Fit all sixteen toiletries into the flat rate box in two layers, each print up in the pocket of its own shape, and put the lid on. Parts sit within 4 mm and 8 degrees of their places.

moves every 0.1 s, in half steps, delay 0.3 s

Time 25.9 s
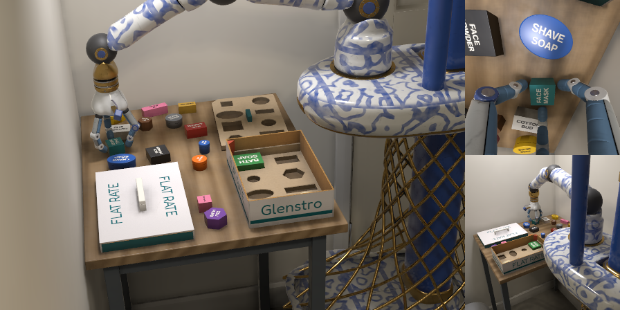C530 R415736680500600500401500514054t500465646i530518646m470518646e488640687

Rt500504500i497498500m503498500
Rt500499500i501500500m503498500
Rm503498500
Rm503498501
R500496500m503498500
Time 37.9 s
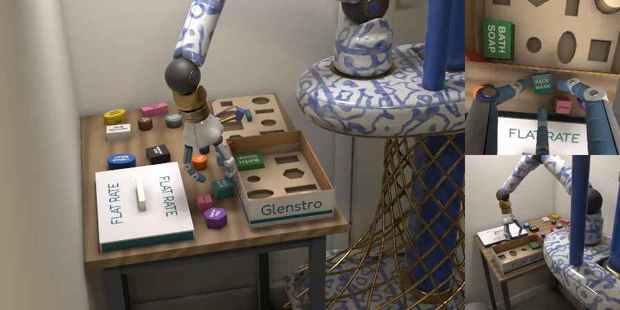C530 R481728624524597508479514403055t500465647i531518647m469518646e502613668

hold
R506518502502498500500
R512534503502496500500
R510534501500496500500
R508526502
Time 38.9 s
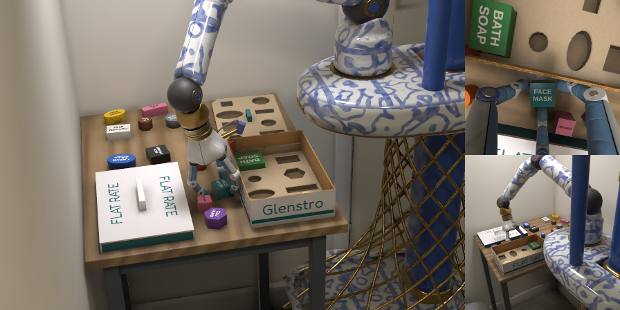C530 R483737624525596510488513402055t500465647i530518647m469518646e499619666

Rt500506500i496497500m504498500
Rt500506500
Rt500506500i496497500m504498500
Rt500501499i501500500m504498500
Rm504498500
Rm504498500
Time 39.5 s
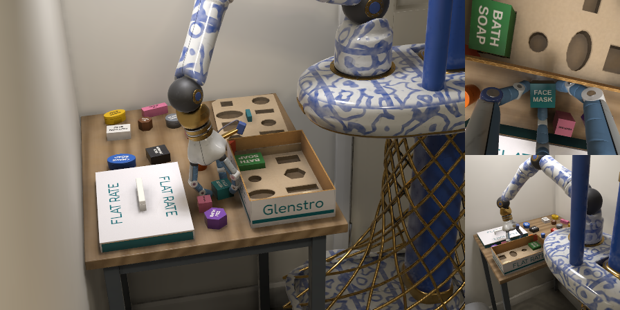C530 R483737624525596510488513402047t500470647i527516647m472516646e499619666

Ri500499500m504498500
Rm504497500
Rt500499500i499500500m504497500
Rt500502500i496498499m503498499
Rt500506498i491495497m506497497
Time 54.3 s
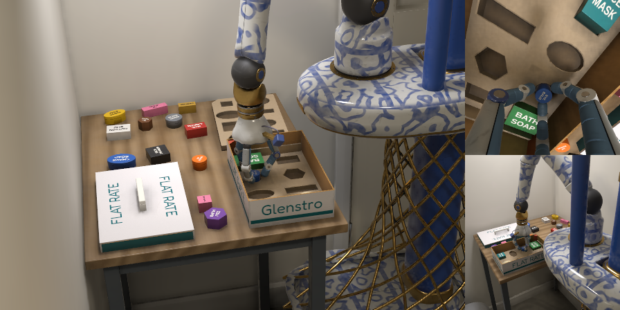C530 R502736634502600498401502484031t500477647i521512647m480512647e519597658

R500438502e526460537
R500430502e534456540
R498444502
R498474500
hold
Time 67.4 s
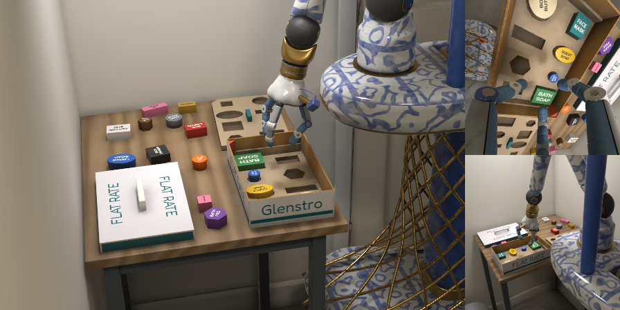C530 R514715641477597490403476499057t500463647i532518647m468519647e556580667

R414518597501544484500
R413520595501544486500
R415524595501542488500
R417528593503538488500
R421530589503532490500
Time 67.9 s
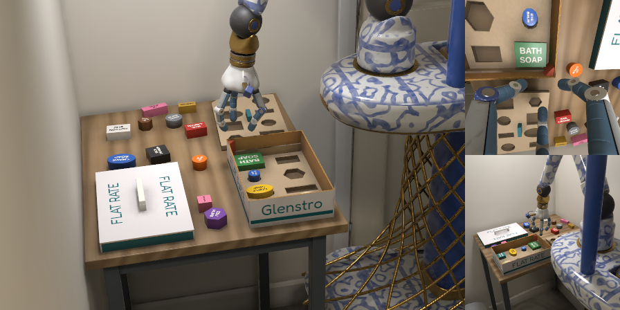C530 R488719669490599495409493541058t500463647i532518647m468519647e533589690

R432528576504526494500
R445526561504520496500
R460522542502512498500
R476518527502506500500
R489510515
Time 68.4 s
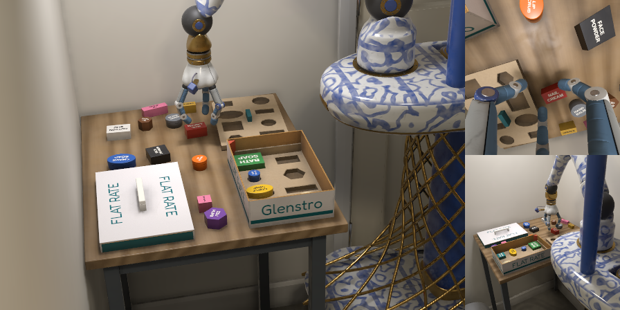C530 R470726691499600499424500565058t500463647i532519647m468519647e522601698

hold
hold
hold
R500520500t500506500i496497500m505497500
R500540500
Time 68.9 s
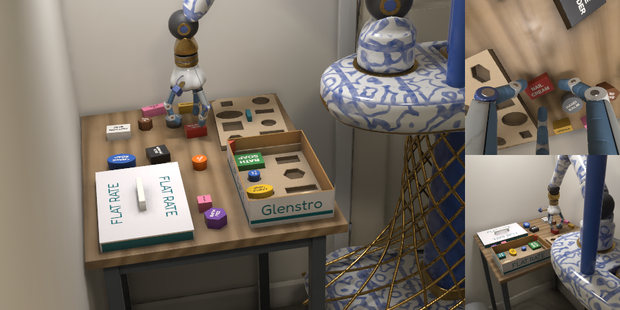C530 R464730698500600500428500570058t500463647i532519647m468519647e517606701

R500536500t500506500i496497500m505497500
R502520500t500506500i495498500m505497500
R502508500t500506500i495498500m505497500
Rt500506500i495498500m505497500
Rt500506500i496497500m505497500
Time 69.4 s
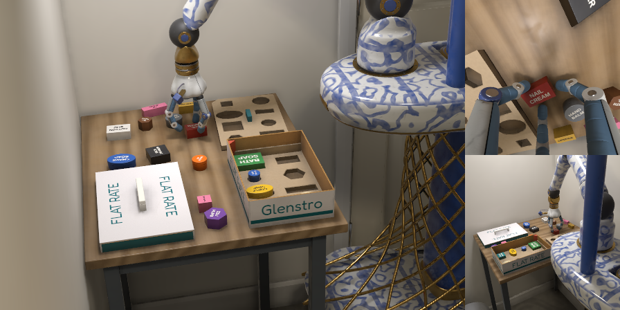C530 R464736698501600500428500570046t500470647i528516647m473516647e515611701

Rt500501500i496497500m501499500
Rt500503499i498499499m503498499
R500496500t500506497i494497497m507495496
R504476498t500508497i493496497m509494496
R510452491502502502500t500506498i495497498m507495497
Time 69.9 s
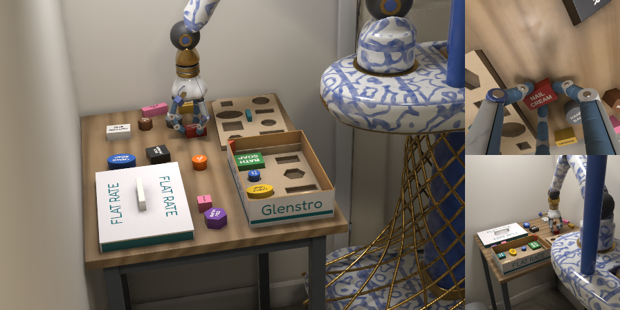C530 R464737698500600500428500570036t500475647i523513647m477514647e515611701

R532440470504502502500e537444478
R559440448508504502500i494497498e550434459
R578450431510504501500t500506498m507495497e556436435
R592460423512504499500t500507498i493496498m508494497e561444420
R595468418514506501500t500508497i492495497m509494496e563452416
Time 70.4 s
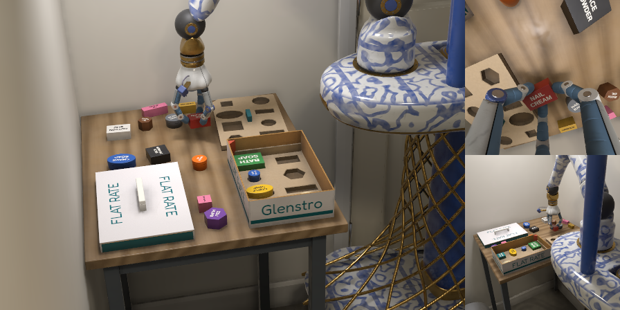C530 R470725692498600503430497571035t500476647i522513646m478513647e522599696

R597474416516506501500e565462416
R597480414516506501500e565472420
R597484416516506501500t500507497e564478426
R595488418514506501500
R592492423512504501500
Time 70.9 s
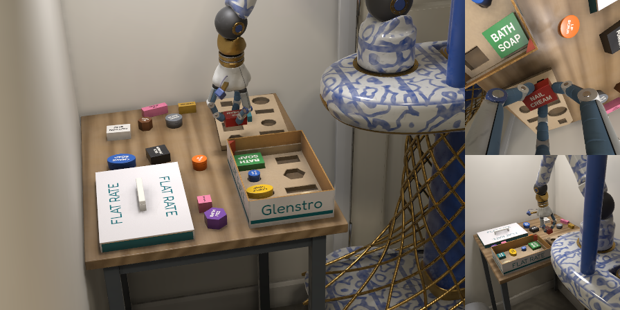C530 R495717670496599516434486573034t500476647i522513646m478514646e540587674

R580498433510504501500
R565502444506502500500
R544504461504502500500
R529504474
R515502487i492496497m508493497
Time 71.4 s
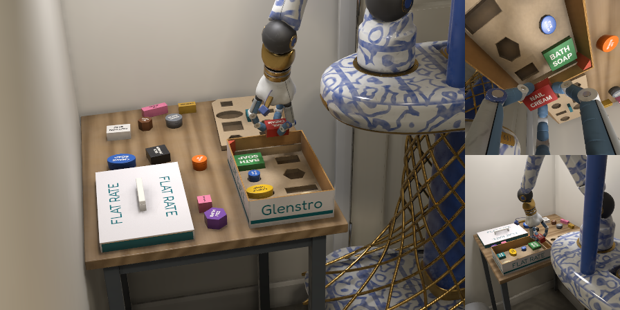C530 R516715652495596526437477574034t500476647i522513646m478514646e553584661

R504500498500500498500
hold
hold
R498524506500498498500
R497548514
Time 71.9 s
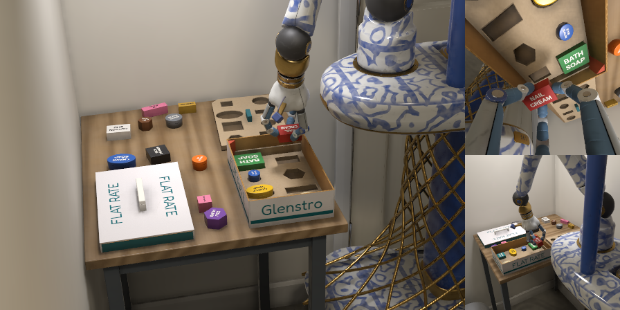C530 R522716648495596527437476574034t500476647i522513646m477513647e556585657

R497560516498500498500
R499560516
R499550514
R499536510
R498524506
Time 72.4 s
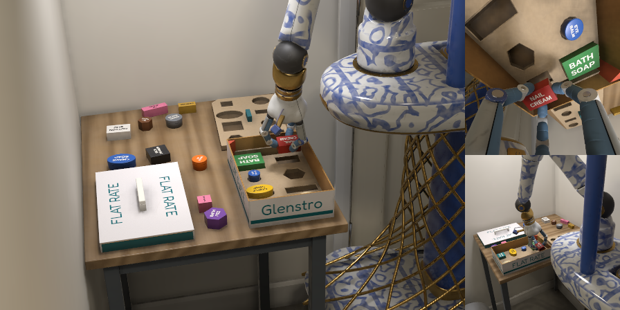C530 R521728651497596527437478574034t500476647i522513646m477513647e549592651

R500518504
hold
R500502500
hold
hold
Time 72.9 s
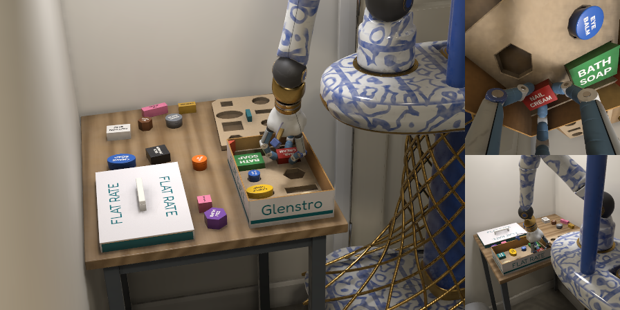C530 R521734653497596526437478574034t500476647i522513646m477513647e546596647

Rt500504499i497498499m505497499
Rt500499500i499500500m501500500
Ri501500500m499500500
Rt500498500i501501500m499500500
Rt500498500i502501500m498501500
Rt500497500i503501500m498501499
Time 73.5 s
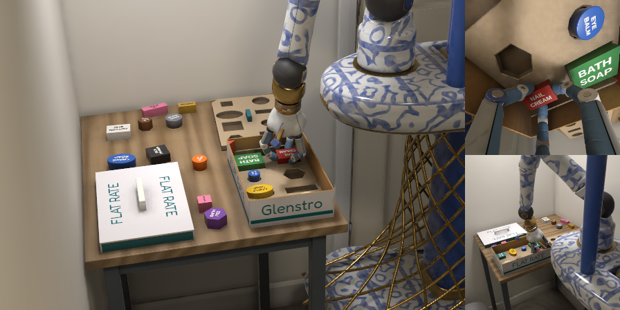C530 R521734652497596526436478574036t500475647i522514647m477514647e546597647

Rt500496500m497501499
Rt500496500i501500499m497501499
Rm496502500
Rt500497501
R502484498t500497501
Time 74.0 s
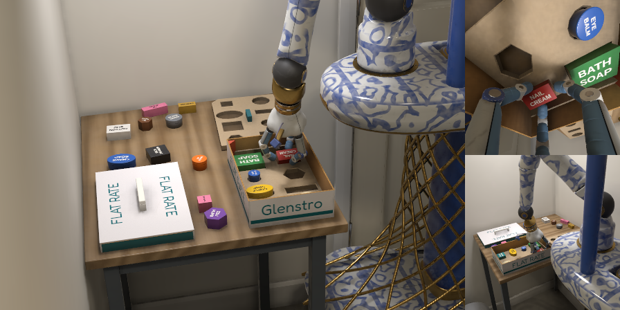C530 R521734652496596526437478574041t500473646i525515647m475514646e546597647

R502458492i500500501m496503501
R501436486t500501500m498502501
R503430484t500501500m501500501
R501446486m503499500
R500474492i501500500
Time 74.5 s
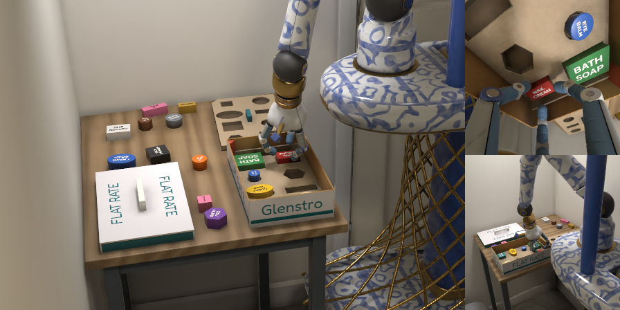C530 R521726651496596526436478574046t500470647i525515646m471517647e550591652

R500494498
hold
hold
R483494479500490496500t500494500i504503500m496502500
R465486456498476494500t500489500i509505500m491505500
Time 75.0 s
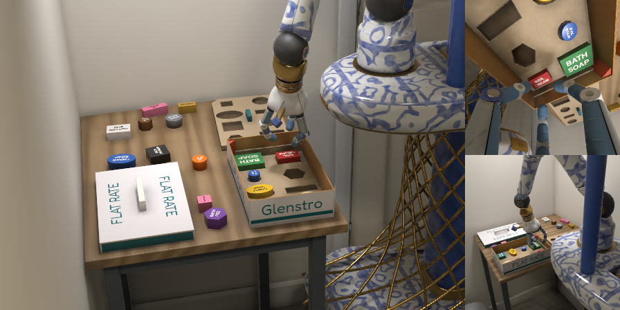C530 R522719649497596526437478574044t500470647i526515647m474516647e554587655

R450480439495460490500t500488500i510506500m490505500
R444476429493448486500
R442478427491442484500e457518515
R444482431491440486500i502501500e455522513
R448486435491438488500
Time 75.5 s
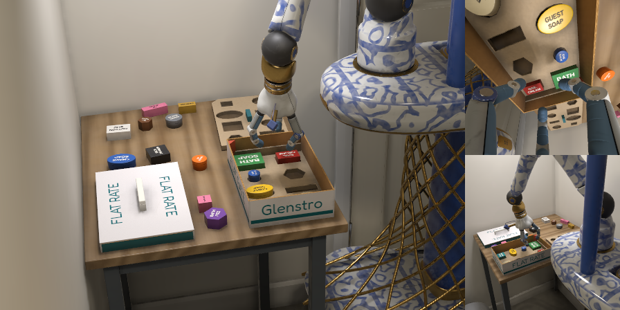C530 R512715636497597523417485554066t500458647i535520647m465520647e548589656

R450488437489438489500
R450494439489438491500
R450498439489438491500
R450506439490438493500
R448514437490438495500
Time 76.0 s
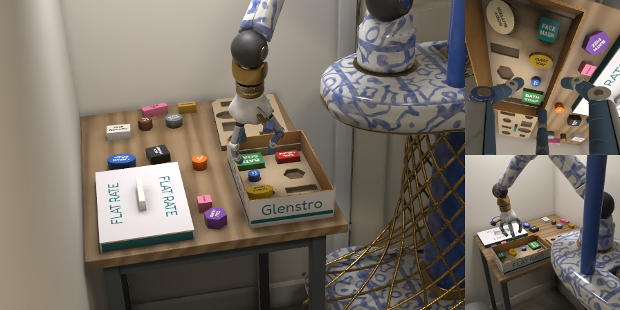C530 R498712618498599514400498500069t500457647i537521647m463521647e537596658

R450530437490438495500
R452544441490440497500
R461558452490448499500
R472562464490460499500
R483552477494472500500
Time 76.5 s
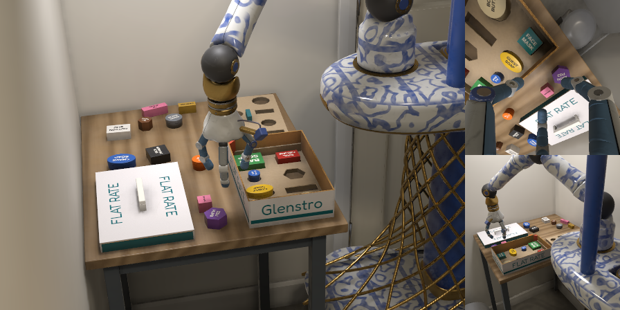C530 R484718601500600505417503445069t500457647i537521647m463521647e524612654

R491538488496484502500
R500520496498492502500
R500506500
R500500500498500500500
hold
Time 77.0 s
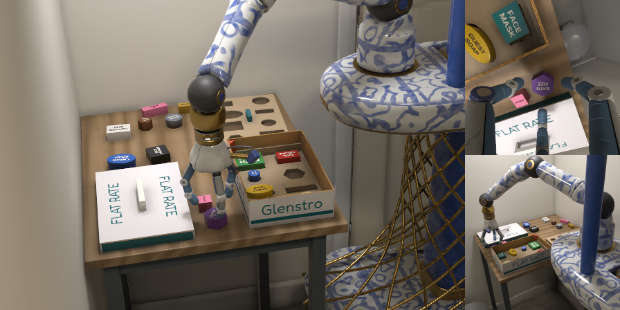C530 R480729596500600501432501427069t500457647i537521647m463521647e520624652

hold
R500522500t500503500i497499500m503499500
R500542500500498500500t500505500i496497500m505497500
R500538500t500505500i496497500
R500520500t500505500i496497500m505497500
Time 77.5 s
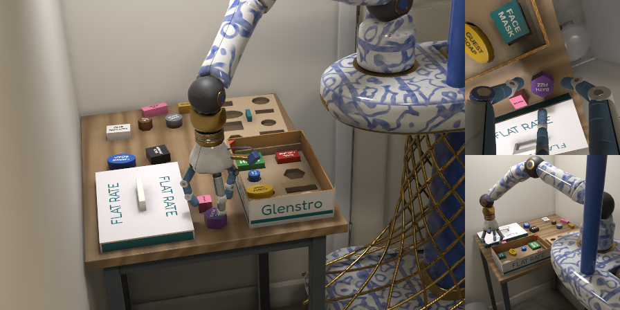C530 R480731595500600500432500427068t500458647i537521647m464521647e519625652

Rt500506500i495498500m505497500
Rt500505500i495498500m505497500
Rt500505500i495498500m505497500
Rt500506500i495497500m505497500
Rt500501500i499499500m502499500
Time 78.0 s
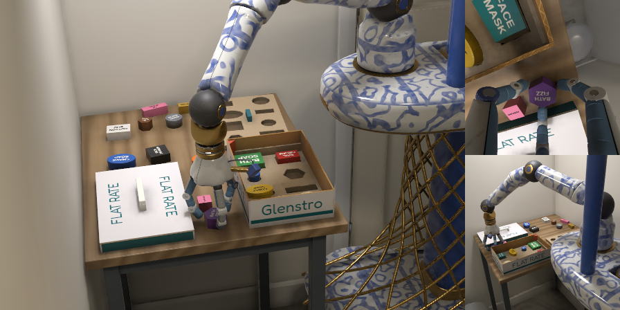C530 R479737595500600500433500426053t500466647i531518647m471517647e518629651

R500496500t500504498i495497498m506497497
R502470500t500507497i491494496m510494496
R506438506500496500500t500510497i488493496m512493495
R521412521500490500500
R540402540500486500500e525406551
R566416562502482500500i489493496e534398562
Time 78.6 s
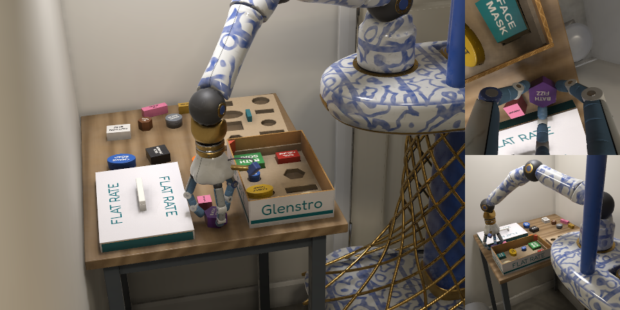C530 R480734595500600500433500426046t500469647i528516647m474515647e519627651

R585442579502478500500
R593468589502476498500
R598486592502476498500
R598502592502476498500
R595512589502478498500
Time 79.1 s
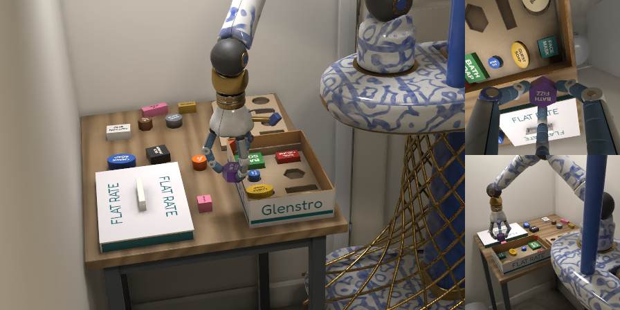C530 R493713608499600500444499417046t500469647i527516646m474515646e527602664

R583518577502484496500
R566518564502488496500
R547516545
R532512528502496498500
R515508513
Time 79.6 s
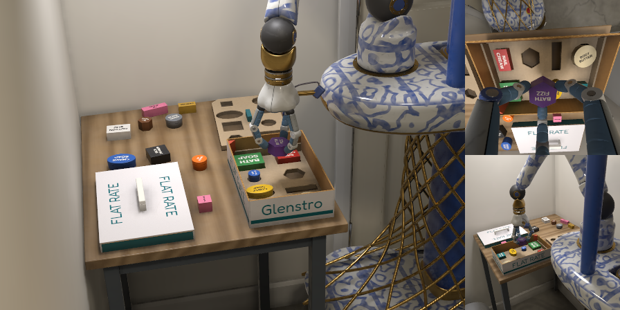C530 R520714633499600499462499407046t500469647i527516646m474515646e541585677

hold
hold
hold
R498518500502498496500
R496540502502498494500
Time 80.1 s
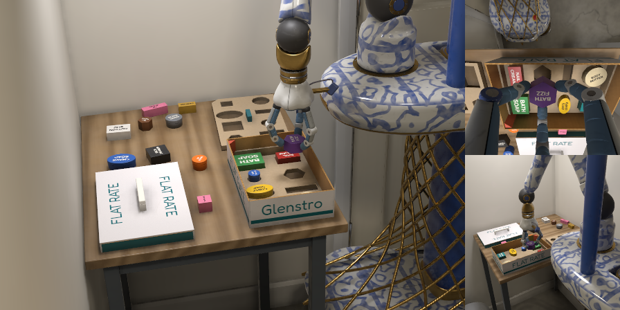C530 R525717638500600500465500406046t500469647i527516646m474515646e542585677

R498558500
R502564500
R502556500
R500542502
R500528502
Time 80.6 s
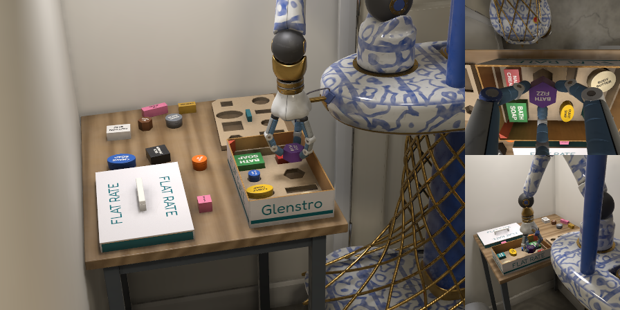C530 R525725638503600501466502406046t500469647i527516646m474515646e536590673

R502520500
hold
R500502500
hold
hold
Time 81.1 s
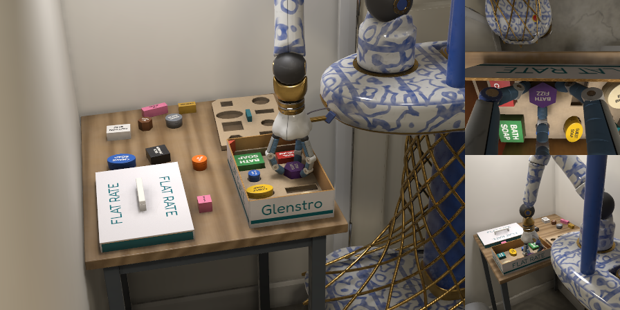C530 R525736638503600501466502406046t500469647i527516646m474515646e532597665

Rt500507498i491495497m508496498
Rt500502499i497498499m503499499
Rt500499500i501500500m499500500
Rt500499500i501501500m499500500
Rt500498500i501501500m498501500
Rt500498500i502501500m498501500
hold
Ri501500500
R500496500i499500500
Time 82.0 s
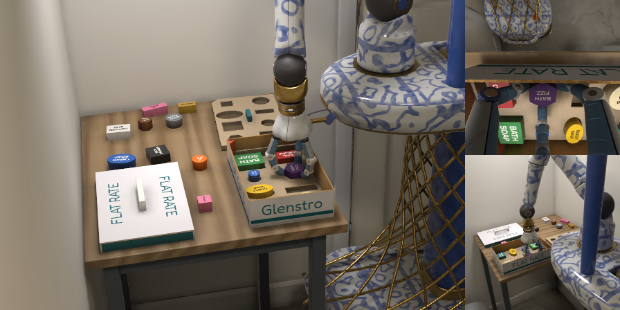C530 R525736638503600501466502406049t500467647i529517647m473515646e532597664

R500472500
R500446500i499500500m499501500
R498432500
R498434500m499501500
R498458500
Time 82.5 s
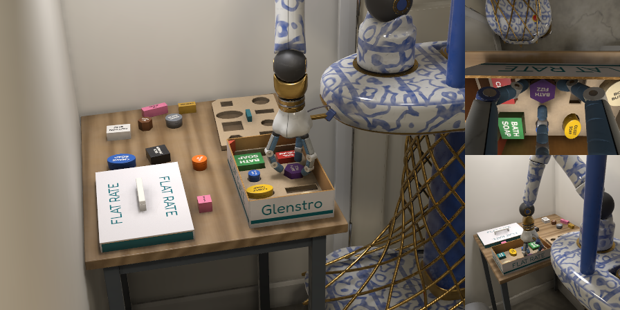C530 R525732638503600501466502406052t500466647i530518647m471516646e533595666

hold
R500498500
hold
R498498504t500503500i498498500m502499500
R479496519500498500500t500503499i496498499m503498499e489502525
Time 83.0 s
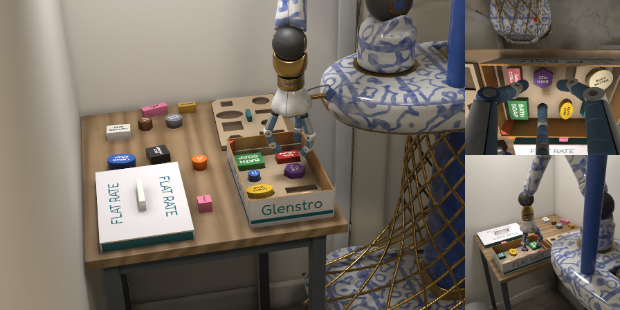C530 R525721638503600501466502406053t500465647i530518647m470517646e539588675

R458492539t500507498i492495498m508495498
R434492564500496500500t500501500i499500500m501500500
R416494579502494502500t500503499i497498499m503498499
R409498587502494502500t500498501i503501501m498501501
R407500588502494504500i502501501
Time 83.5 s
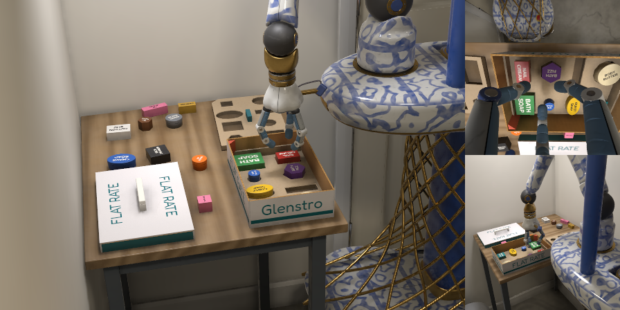C530 R519720644503600501467502406042t500470645i525514646m475514645e537588680

R407502590504492504500m498501501
R407502590504492504500
R407506590504492504500
R407508590504492504500
R407508590504490504500
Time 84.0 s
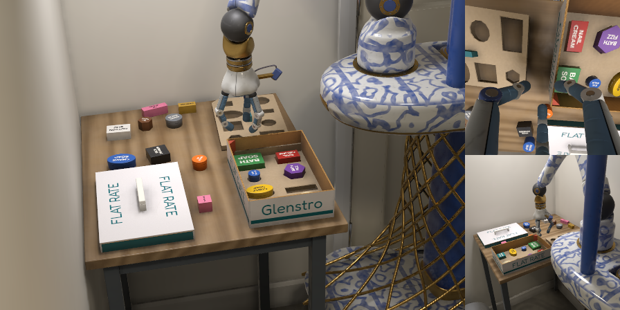C530 R494719668501600503474503404045t500469646i527515647m473515646e531591697

R407508588504490504500
R407510588504492504500
R405512588504492504500
R405514588504492506500e470560542
R407514588504492506500
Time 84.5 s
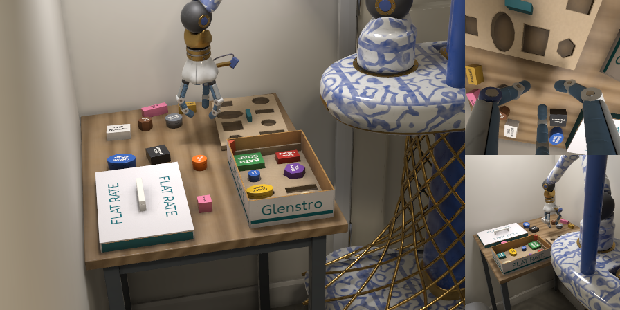C530 R467722695499600506482506402046t500469646i527516647m473515646e522604713

R409516585504492504500
R413520581504494504500
R424520571504496504500
R437520556504496504500
R456516537
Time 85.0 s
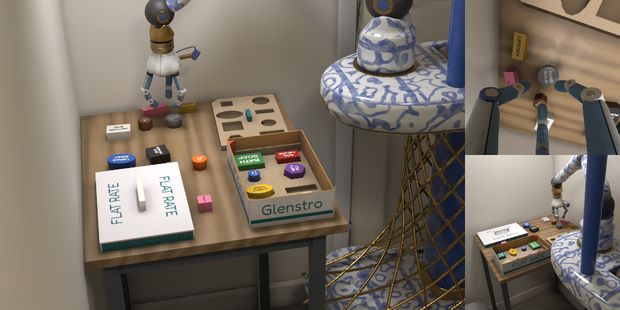C530 R442726719497600508489508401046t500469646i527516647m473515646e514623723

R471514522
R484508509
hold
hold
hold
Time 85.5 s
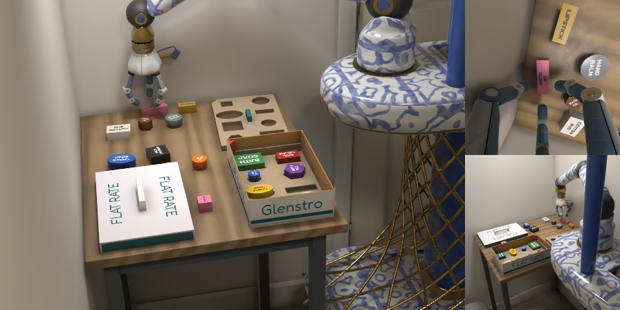C530 R432730729496599510491509401046t500469646i527516647m473515646e509635723

hold
hold
R500522500500498500500t500505500i495497500m504498500
R500542498
R498538498t500505500m504498500
R500522500t500505500i495497500m504498500
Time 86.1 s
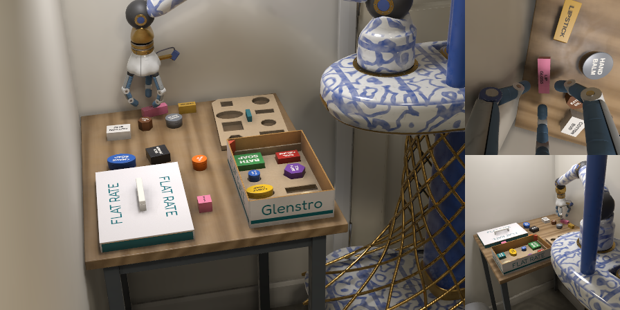C530 R431730728496599510491510401046t500469646i527516647m473515646e509636722

Rt500505500i495497500m504498500
R500502500t500505500i495497500m504498500
Rt500505500i495497500m504498500
Rt500505500i495497500m504498500
Rt500499500i500500499m504498500
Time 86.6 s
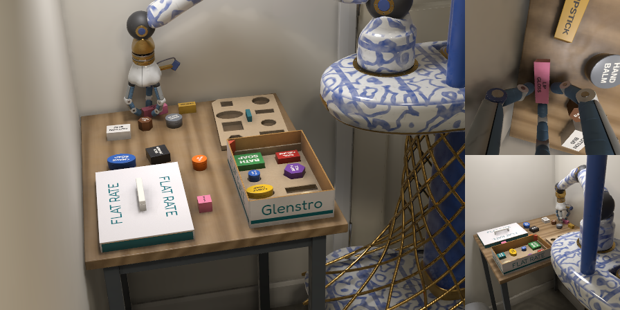C530 R431738728496599510492510401031t500477646i520511647m479512646e508641722

R500496500t500502499i496498498m502499499
R504478496t500506497i492495496m506496497
R511456487t500508497i491494496
R532448462498502500500t500506498i494495497m504497498
R556450435498504498500m504498498
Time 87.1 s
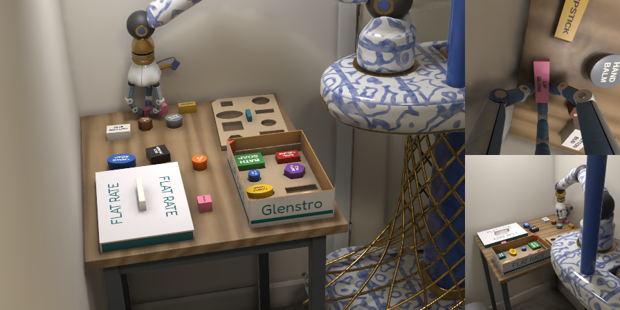C530 R431737728496599510492510401024t500479647i517510647m483510647e508641722

R573458414498506496500e531410488
R582466403496506496500t500507498i493494497m505497498
R584474401496506496500t500507497i493493496m506496497
R586478397496508494500i492493496
R586480397496508494500t500507497
